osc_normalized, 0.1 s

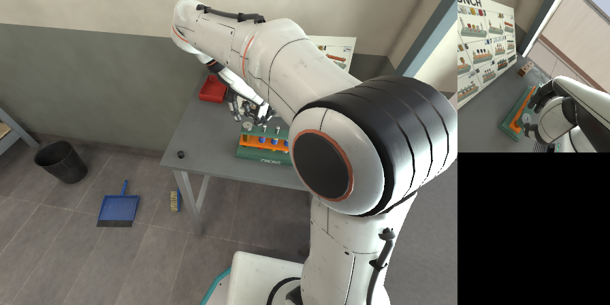R 513 207 157, -1 0 -100, 10 -99 0, 36, tips 22 38 177, 34 95 178, 9 95 178, -14 57 93, -30 56 84. Base. Camera 16 172 597, 62 12 -78, 19 -98 0

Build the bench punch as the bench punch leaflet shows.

[0.000, 0.000, 0.000, -0.003, 0.002, 0.259, 0.47, 0.000, 0.000, 0.000, 0.000, 0.000, 0.000, 0.000, 0.000, 0.000, 0.000, 0.000, 0.000, 0.000, 0.000, 0.000, 0.000, 0.000, 0.000]
